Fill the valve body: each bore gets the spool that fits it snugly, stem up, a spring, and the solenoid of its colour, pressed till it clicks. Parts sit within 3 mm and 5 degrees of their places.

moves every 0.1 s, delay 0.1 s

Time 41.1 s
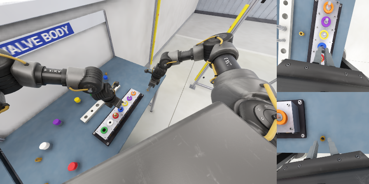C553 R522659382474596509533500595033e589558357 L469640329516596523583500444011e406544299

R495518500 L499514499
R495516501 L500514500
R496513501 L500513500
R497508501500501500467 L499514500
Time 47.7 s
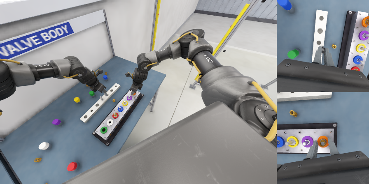C553 R489653364474596509533500594034e561557362 L437643356516596523580501439011e396546294

R500483500 L509488441499513499500e474481481
R493476498 L510491439499514499500
R479477493 L510492439499514500500
R466487487 L509495439499514500500
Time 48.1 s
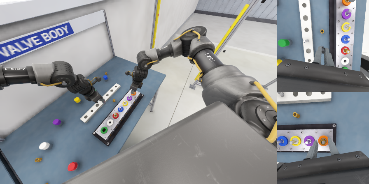C553 R488648364474596509533500594034e561554362 L441638334520596519568500427011e385539287

R455496485 L508496439499513500500
R452507484500500500500 L508499440499512500500e487495489
R451513484 L509500441500512500500e491497492
R455517485 L508504449500510500500e495502496
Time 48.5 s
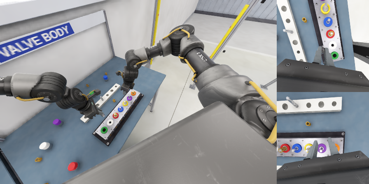C553 R473646359474596509533500594034e546553362 L445636310523596515554500416011e379537281

R458520485 L507508459499508500500e496508499
R464521488 L504510473499505500500e498511501
R474521492 L502509488e500509502
R485518495 L501506497
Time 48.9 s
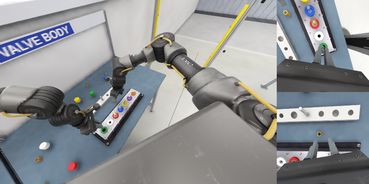C553 R456653353474596509533500594034e528560358 L447639293524596512544500410011e378539281

R495512498
R500505500
hold
hold
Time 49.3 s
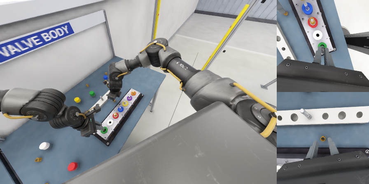C553 R452659351474596509533500594034e524564356 L447640292525596512544500410011e378540281

hold
hold
R500500500
hold
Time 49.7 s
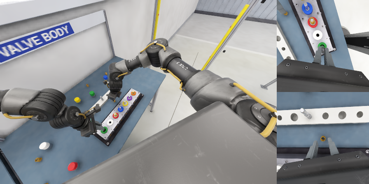C553 R452659351474596509533500594034e524564356 L447640292525596512544500410011e378540281

hold
hold
R498507500 L501505500
R497514501 L502510500
R496518501 L502513499
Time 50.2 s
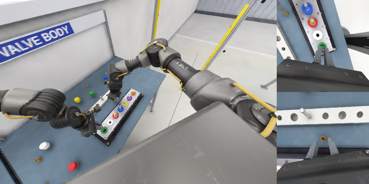C553 R452659352474596509533500594034e524564356 L447640292524596512544500410011e378541281

R496516502 L501513500500500499500
R497513501 L500514500
R498508501501500500467 L500514500
L500514500
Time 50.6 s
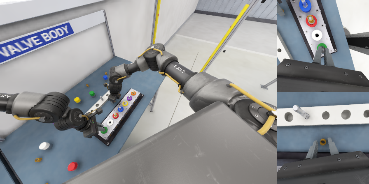C553 R450666352474596509533500594034e522569354 L448646292525596512544499410011e378547281

R500501500 L500514500
L500513499
L500512500
L500508500
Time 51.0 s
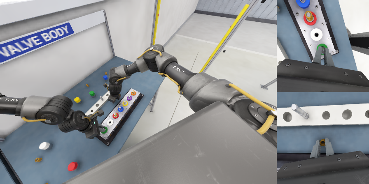C553 R450667352474596509533500594017e521570354 L448652292525596512544500410011e377552282

hold
hold
L500500500500500500516
hold
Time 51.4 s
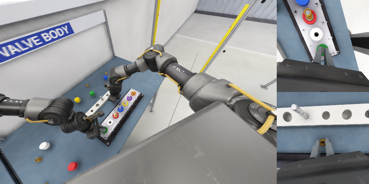C553 R450667352474596509533500594017e521570354 L448654292525596512544500410011e377554282

hold
hold
R500498500
R500487500
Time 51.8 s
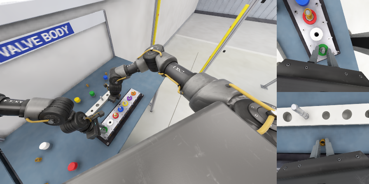C553 R450667352474596509533500594017e521570354 L448654292525596512544500410027e377555281

R502475500e503480504 L501498499
R512465500e515470509 L501488499
R525462499 L500477502
R539463499 L495471517500498501500e500467498
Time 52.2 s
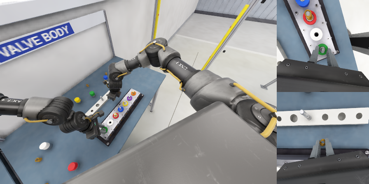C553 R453657352474596510533499594017e523563356 L448651292526596512544500410027e377553282

R547468500 L489472533500496501500e498466495
R552474501 L484479548500494500500e499475495
R551480500 L480487555500493500500
R543491499 L478494558500492500500
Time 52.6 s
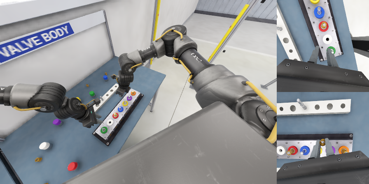C553 R471645352474596510533499594017e539553361 L443641306524596513549500413027e376542280

R532501500 L478497558500492500500
R518506500 L479499558500492500500
R508506500 L479502558500492500500
L480505556501493500500e517507515
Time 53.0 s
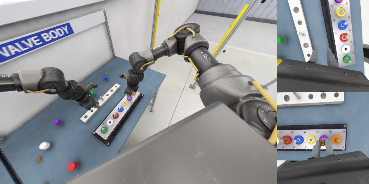C553 R482644352474596509533500594017e553552363 L434640329523596515558499419027e378541282

L480508553501493500500
L484511543501495501500
L489515531501496501500
L495513516
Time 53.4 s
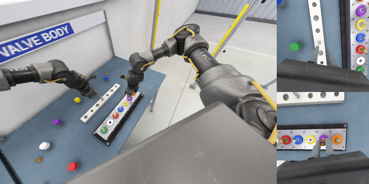C553 R482645352474596509533500594017e553552362 L427644348522596517564499424027e385545288

L497508506
L499503500500500500500
hold
hold
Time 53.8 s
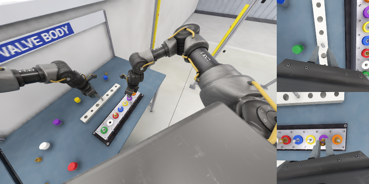C553 R482645352474596509533500594017e553552363 L426647351521596518566500424027e388548290

R500500500
hold
R500502500 L502504501
R501506499499499500500 L504511501
R501511499 L505517502
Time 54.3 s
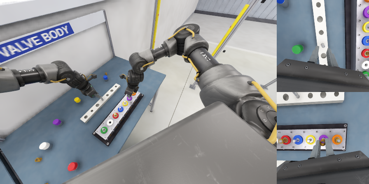C553 R482645352474596509533500594017e553552363 L426647351521596518566500425027e388549290

R501514500 L505519503
R500516500 L504516503501500500500
R500516500 L503511502
R500511500 L501505501
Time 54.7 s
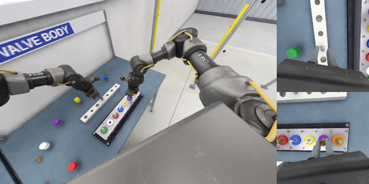C553 R482650352474596508532501595017e553556362 L428654352521596518566500424027e390554291

R500506499
hold
hold
L500500500500500500474
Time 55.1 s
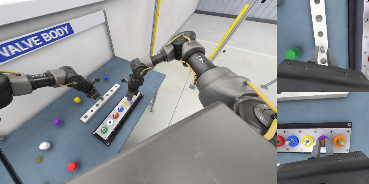C553 R482654352474596508532500595017e553559363 L428655353521596518566500424027e391555292

hold
hold
hold
hold
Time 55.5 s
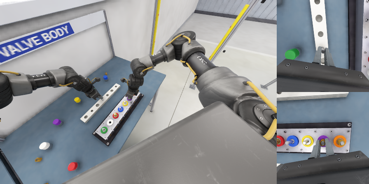C553 R483654352474596508532500595017e553559362 L428655353521596518566500424011e391555292

hold
hold
hold
R500500500500500500517
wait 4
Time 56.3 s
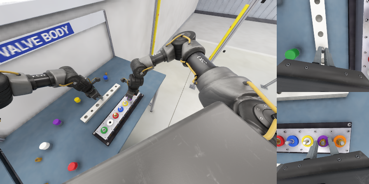C553 R483654352474596508532500595034e553559362 L428655353521596518566500424011e391555292

hold
L500494500
L500481499
L503471493
L510467481
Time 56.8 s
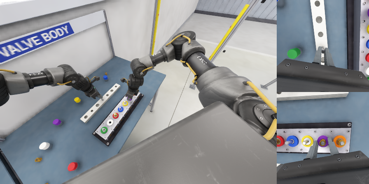C553 R483654352474596508532500595034e553559362 L428651352521596519566500425011e390553291

L518471468
L522477459
L525483454e490482490
L526487452e494485493
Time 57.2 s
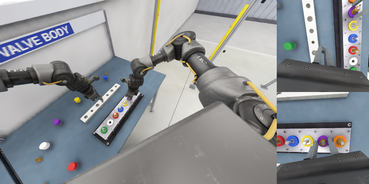C553 R482654352474596508532500595034e553559363 L435640340521596519566501425011e385544287

R500494500 L526490451e498489496
R500483500 L527493451e500491498
R496474504 L526496452
R488470511 L526498453
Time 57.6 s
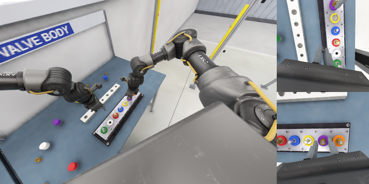C553 R482649352474596508532500595034e553557362 L446636321521596519566501425011e383539285

R478473520e484478498 L522503459
R471478527 L517509468
R467484530 L510511480
R466487531 L505508491
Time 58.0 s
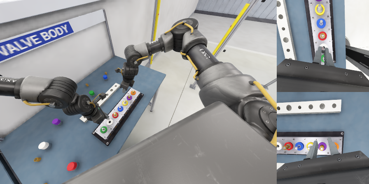C553 R473638361474596508532501595034e548547362 L454637306521596519566500424011e386538287

R471491526 L501505498
R476493522
R484495514 L500501500
R493498507
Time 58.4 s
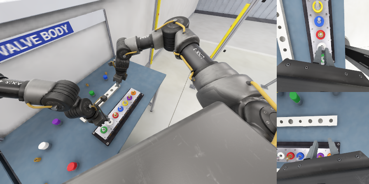C553 R462635370474596508532501595034e538546360 L455638304521596518566500424011e387540288

hold
hold
hold
L500504500
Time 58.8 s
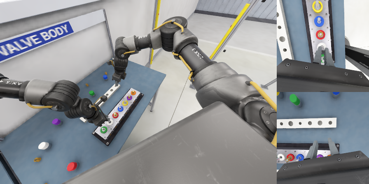C553 R461634371474596508532500595034e536546360 L455639304521596518566500424011e387540288

L499509499
L500513499499500500500
L500513500
L500514500
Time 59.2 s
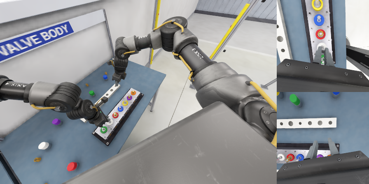C553 R461634371474596508532500595034e537546360 L455642304521596518566499425011e387543289

L500514500
L500514500
L500514500
L500514500
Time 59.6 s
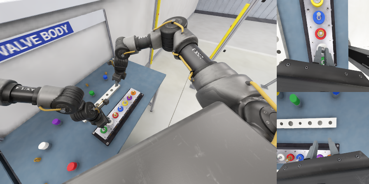C553 R461634371474596508532500595034e537546360 L455648305521596517565499424011e387549289

L500512499
L500507499
hold
L500500500
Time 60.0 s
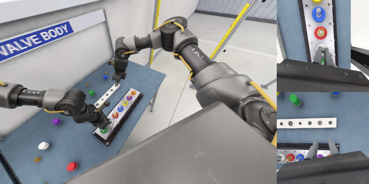C553 R461634371474596508532500595034e537546360 L455652304521596518565499424011e387553289

hold
hold
L500500500500500500516
hold
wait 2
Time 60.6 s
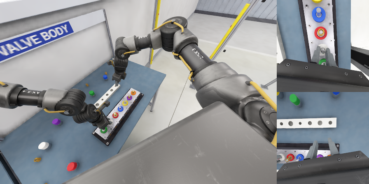C553 R461634371474596508532500595034e537546360 L455652304521596518566499424026e387553289

R505500504500502500500 L500494500
R514500511500504501500 L500482500
R527500520501507503500 L492473499500498500500
R538500527502511504500 L477470497500495501500e482469484
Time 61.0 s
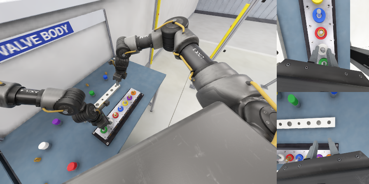C553 R464634373474596509534500594034e539546360 L455649304521596518566499425027e387551289

R546500533503514505500 L461474494500492501507e469472472
R548500535503516505500 L449480493500489500500e459478461
R547500535503516505500 L444487492500488499500
R547500536504517505500 L442489492500487500500
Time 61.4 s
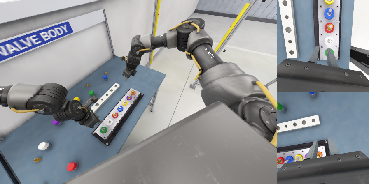C553 R480635385470594517550500586034e557547362 L441639302519596520573500431029e375540279

R548500536504518505500 L442491492500487500500
R549500536505519505500 L443492493500487500500e468494449
R550500536505519505500 L442493493500487500500
R549500535505519505500e535505492 L442494492500487501500
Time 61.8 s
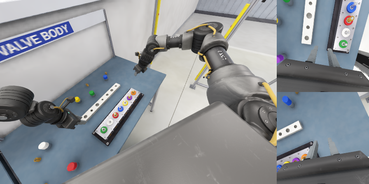C553 R499634400469591529570500572034e575550361 L418635299516596523584500446034e360538258

R550500536506519504500e531503491 L442494492500487501500e477506449
R549500537506519503500e527504491 L443495492500489500500e481510450
R550500537506519503500e524506492 L449497493499491500500e485511457
R551500537506518503500e522506492 L458497495499493500500e491504468
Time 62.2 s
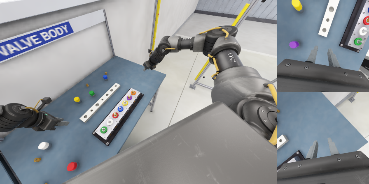C553 R519635415474586543586500551034e588552358 L396633296511596525592500461034e351539237

R550500536506517502500e518506492 L473498497500495501500
R550501536506516502500e515506494
R544500532505513501500 L497499500
R536500526504510501500 L500500500
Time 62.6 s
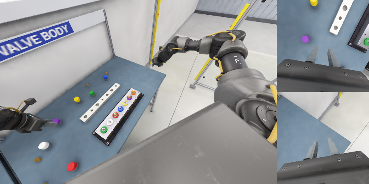C553 R538635430483582555596501529034e595555355 L383632294509596526595500467034e348540228

R523500517503506500500
R511500508502503500500
hold
hold
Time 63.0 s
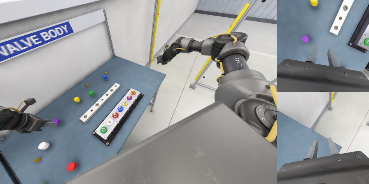C553 R549635437488579560598500520034e597556354 L383632294509596526595500467034e348540228

hold
B500500501
B500500507
B500500519
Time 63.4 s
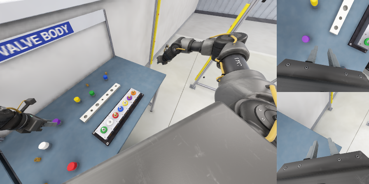C553 R549635437488579560598500520034e598556354 L383632294509596526595500467034e348540228

R498499499 L499500499 B500500534
B500500548
R496499499 L498501498 B500500558
R497499500 B500500567
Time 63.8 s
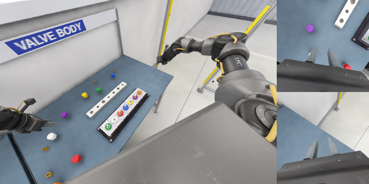C553 R548635437487579560598501520034e600556352 L383632294509596526595500467034e348540231

L500500498 B500500573
B499500576
L500499499 B500500576
R499499499 B500500573
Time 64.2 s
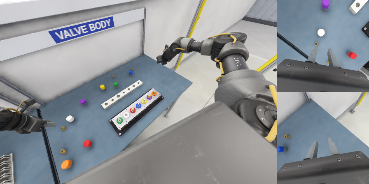C553 R548635437488579560598500520034e601556351 L383632294509596526595500467034e348540232

B500500569
R500500500 B500500561
B501500551
R503500500 B501500540
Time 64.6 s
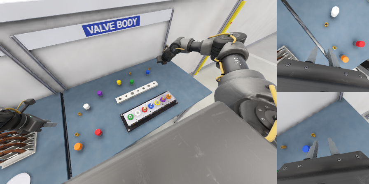C553 R548635437488579560598500520034e600556353 L383632294509596526595500467034e349540231

L501500501 B501500526
R502500500 L501500501 B501500511
R503501499 L502500502
R503501500
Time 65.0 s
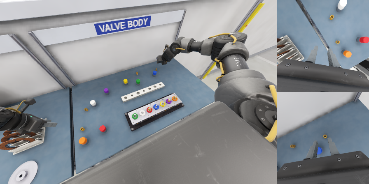C553 R549635437488579560598500520034e598556354 L383632294509596526595500467034e349540228

hold
hold
hold
hold
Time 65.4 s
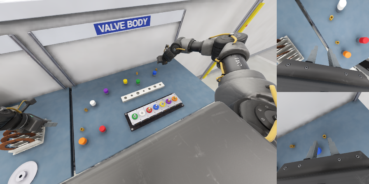C553 R549635437488579560598500520034e598556354 L383632294509596526595500467034e348540228

hold
hold
R500511504
R499523507
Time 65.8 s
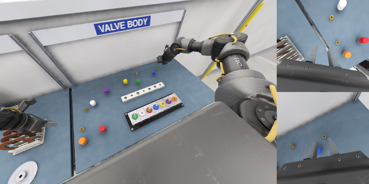C553 R549636438487579560598501520034e597557354 L383632294509596526595500467034e348540228

R498538511
R497543514500501500500
R499541513
R499535511
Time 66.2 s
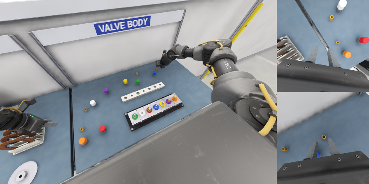C553 R548650442488579560598500519034e591564356 L383632294509596526595500467034e348540228

R499527511
R497522512
R497518514
R498516512
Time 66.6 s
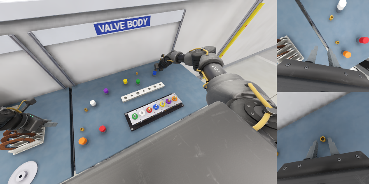C553 R547661447488579560598500519034e582573358 L383632294509596526595500467034e348540228

R499511509
R500507505
hold
hold
